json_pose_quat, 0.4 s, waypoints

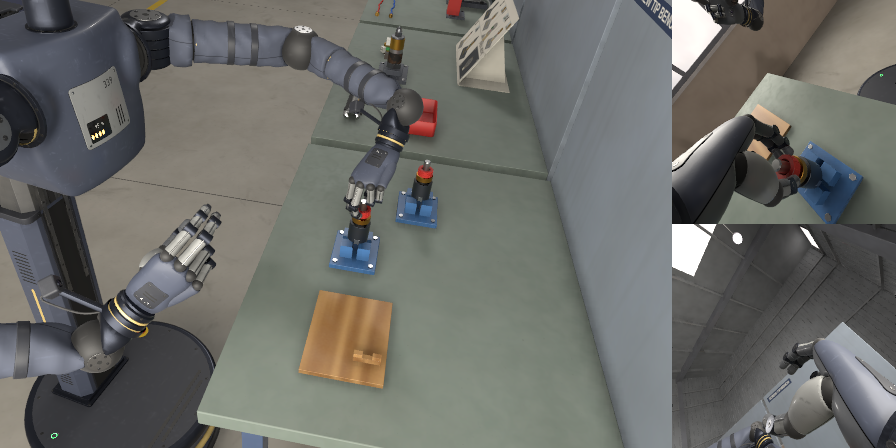R 428 -203 304, 10 95 30, 68 -28 67, 62, tips 15 8 124, 23 85 125, 6 85 125, -10 40 66, -22 39 59. L 585 169 130, 1 0 -100, 27 96 0, 26, tips 16 -26 124, 24 -65 125, 6 -68 125, -10 -43 56, -22 -42 51. Base. Camera 774 -728 797, -20 76 -62, 94 32 8
{"right": {"position": [0.428, -0.203, 0.304], "rotation": [0.268, -0.256, -0.535, -0.759], "gripper": 0.062, "thumb": [0.015, 0.008, 0.124], "index": [0.023, 0.085, 0.125], "middle": [0.006, 0.085, 0.125], "ring": [-0.010, 0.040, 0.066], "little": [-0.022, 0.039, 0.059]}, "left": {"position": [0.585, 0.169, 0.130], "rotation": [0.006, 0.135, 0.991, 0.000], "gripper": 0.026, "thumb": [0.016, -0.026, 0.124], "index": [0.024, -0.065, 0.125], "middle": [0.006, -0.068, 0.125], "ring": [-0.010, -0.043, 0.056], "little": [-0.022, -0.042, 0.051]}, "base": [0.000, 0.000, 0.000]}

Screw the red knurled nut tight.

{"right": {"position": [0.429, -0.204, 0.304], "middle": [0.006, 0.086, 0.125], "little": [-0.021, 0.039, 0.059]}, "left": {"position": [0.586, 0.168, 0.129], "rotation": [0.002, 0.437, 0.900, 0.000], "gripper": 0.012, "thumb": [0.015, -0.028, 0.124], "middle": [0.006, -0.067, 0.124], "little": [-0.021, -0.041, 0.051]}}
